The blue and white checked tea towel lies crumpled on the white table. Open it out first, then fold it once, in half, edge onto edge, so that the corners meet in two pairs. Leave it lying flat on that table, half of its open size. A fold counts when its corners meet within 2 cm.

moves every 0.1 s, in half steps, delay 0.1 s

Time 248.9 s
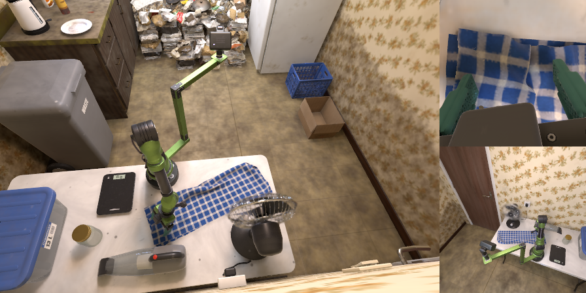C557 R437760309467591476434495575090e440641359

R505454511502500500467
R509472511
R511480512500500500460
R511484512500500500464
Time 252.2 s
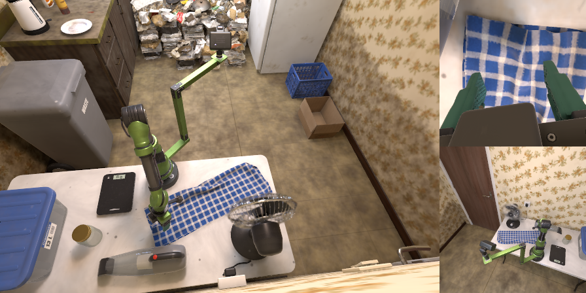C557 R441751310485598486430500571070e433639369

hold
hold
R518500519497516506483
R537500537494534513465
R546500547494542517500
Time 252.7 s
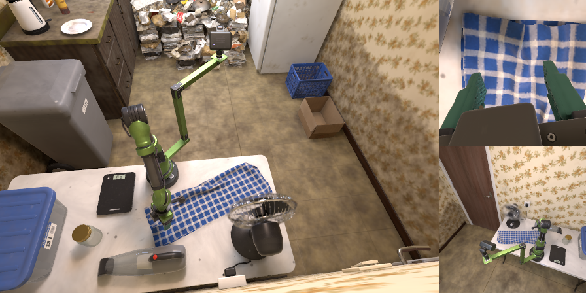C557 R443751312481597486436499577070e433639370

R544502546496542518460
R542504546496542518460
R540506544496542518464
R542518544496534514500
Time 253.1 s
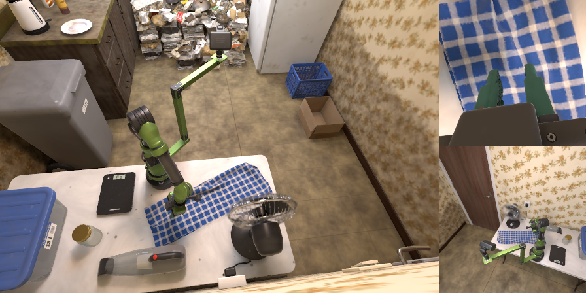C557 R453751323462592491466495594014e440640365

R540532544497522508486
R530546534
R517554521500504500500e538518459
R509554511
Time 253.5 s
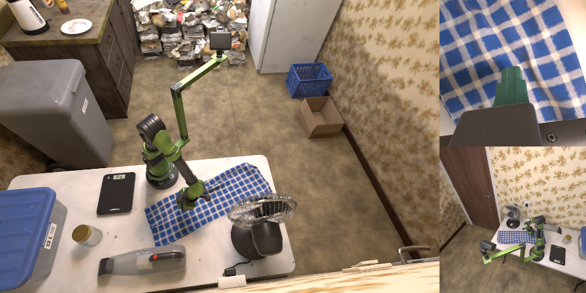C557 R459759330458590494476496597000e447642360

R501546504
R500534500
R500522500500500500515
R499510506
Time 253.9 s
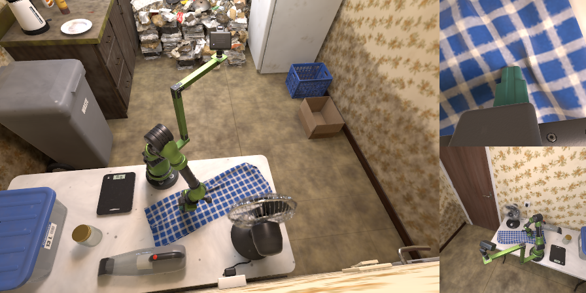C557 R460768331458591494476495597000e454646353

R498504514500500500530
R496504516
R496504516500498498525
R494504517
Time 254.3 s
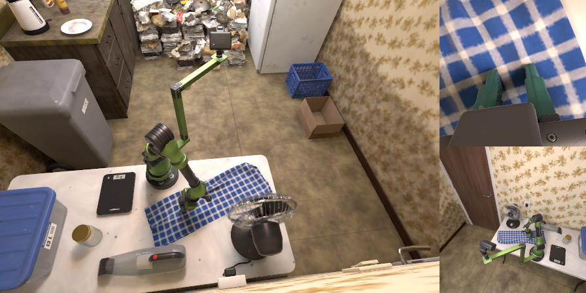C557 R459768334458590494477496597037e454646353

R496504518500500500516
R493504519
R494504517502500500516
R493504519
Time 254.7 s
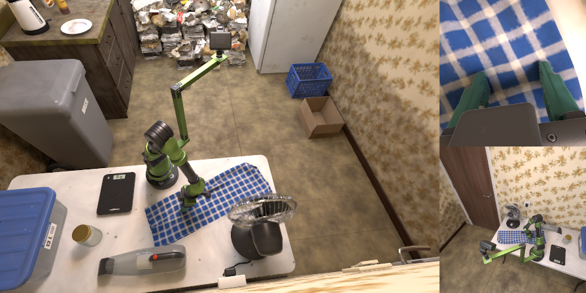C557 R459768337458591493477497597067e454645355

R496504518502500500516
R495504520
R496504516
R494504511
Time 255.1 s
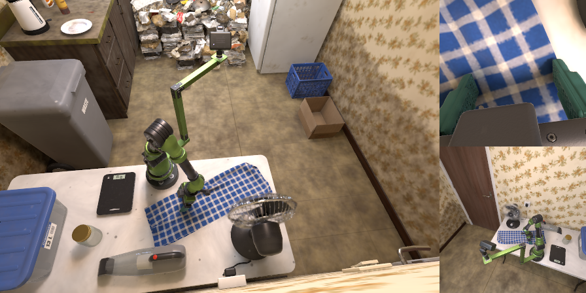C557 R458768340458591493476497597090e453644357

R497496508
R503458505
R510422503504500501490
R526428504502500500480
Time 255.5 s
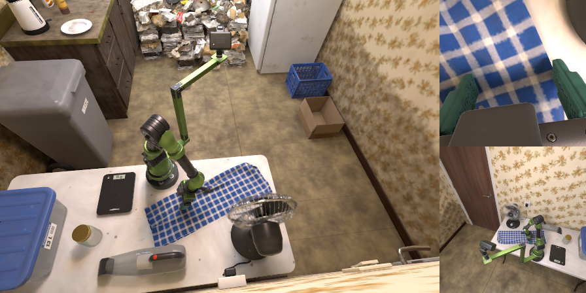C557 R458759342458591494476496597090e446641364

R540456505502500500460
R548476507
R554482507500500500460
R555484508
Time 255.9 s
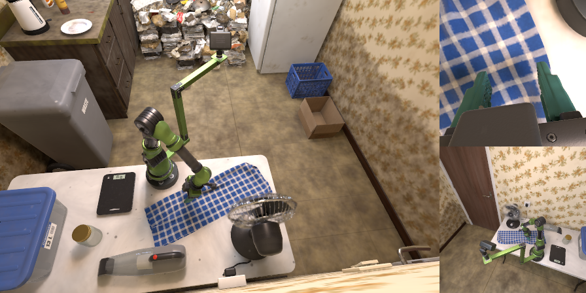C557 R467753343458591494476495597048e445640366

R552486507
R534492505
hold
hold
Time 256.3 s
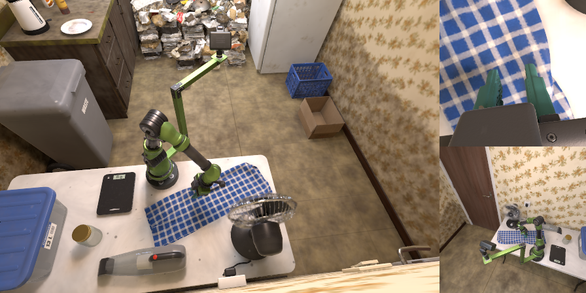C557 R475750344458591494476496597030e449641365

hold
hold
R505520491501494492481
R513542482504490484470
R513552482504492482500
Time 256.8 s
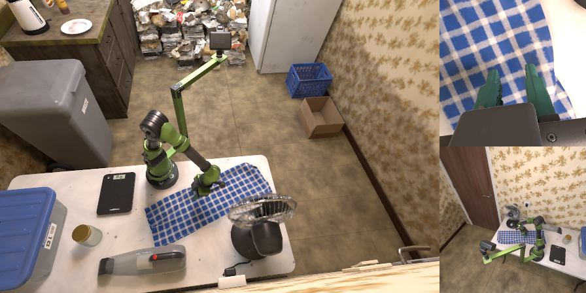C557 R477755342464593494473496596023e450642363

R510552485502494486500
R505550491
R501548496500498498500
R500538500
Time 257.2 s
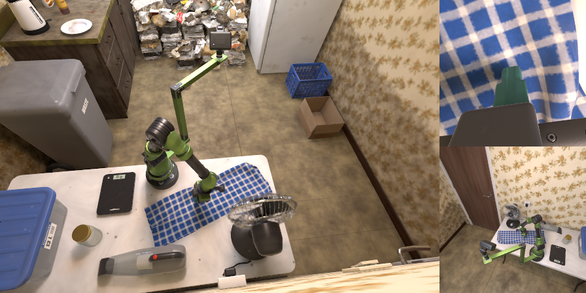C557 R478764340469595494470496595000e454644359

R500524502500500500515
R497510508
R496502514500500500530e496498497
R494502517
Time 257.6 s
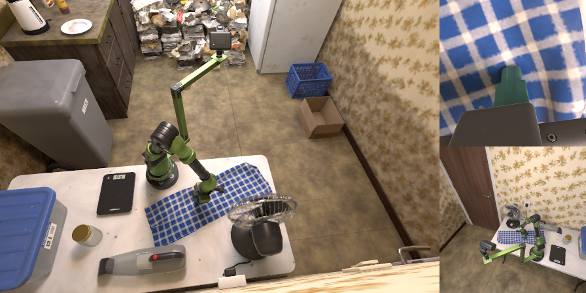C557 R478768341469595494470496595000e458647356

R494502517500500500540
R494504517500500500529
R494504517500500500530
R494504517
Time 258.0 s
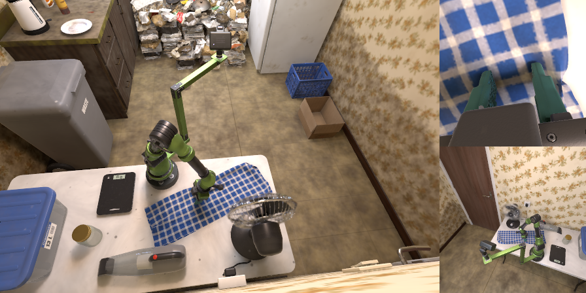C557 R476768345469595493470497595051e457646357

R494504517502500500517
R494502517
R494504515502500500516
R493502519
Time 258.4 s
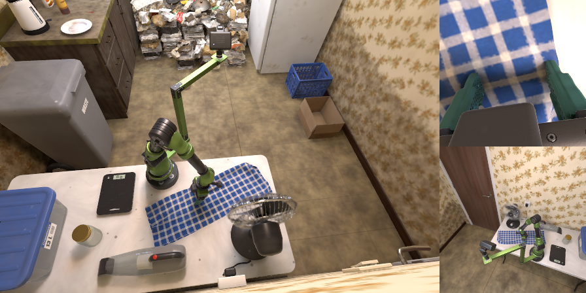C557 R475768348470595493470497595081e456645359

R494502517
R496502512
R497496506
R497464504
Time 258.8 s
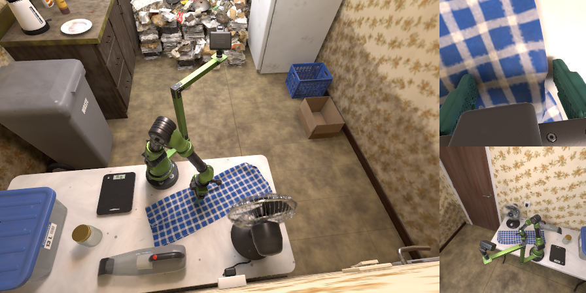C557 R475768351470595493470497595090e456644360

R502432502502500500489
R518428502
R534444505500500500473
R547464508
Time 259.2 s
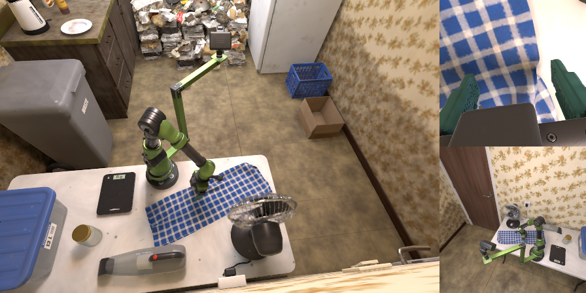C557 R478755351470595494470497595071e446641367

R555476510500500502475
R559482510
R561484510500500500481
R561484510
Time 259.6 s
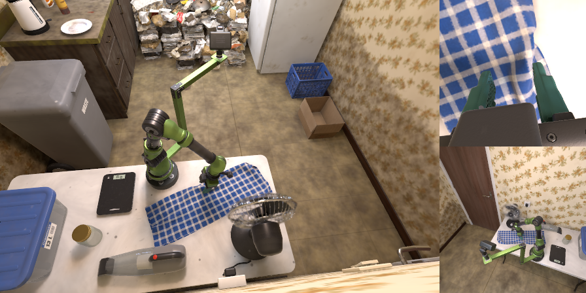C557 R489751353469595494470497595039e450642366

R555484508
R534490505
hold
R502500500
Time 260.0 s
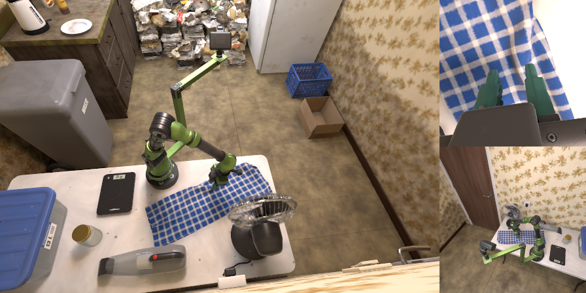C557 R498748355469595494470497595030e456644364

hold
R500500500502496498503
R496502497511476495500
R493504493519456491506
R493504491524446487500
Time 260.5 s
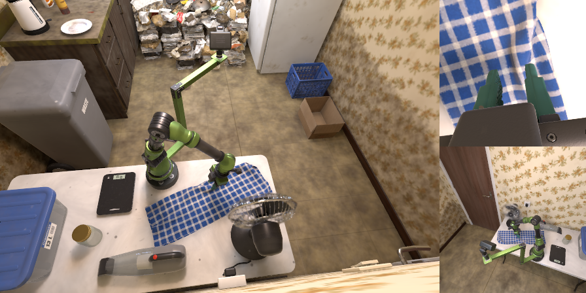C557 R497748354472596495459493591033e455643364

R491504493524444487500
R491502493524446487500
R491502495524446489505
R491502495524444489500
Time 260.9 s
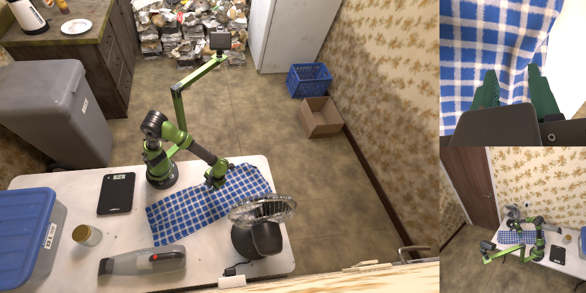C557 R496749353482598504426484565040e449642364

R491502493524444487500
R491502493524444487500
R491504495524444487505
R488504496524444489500e493504475
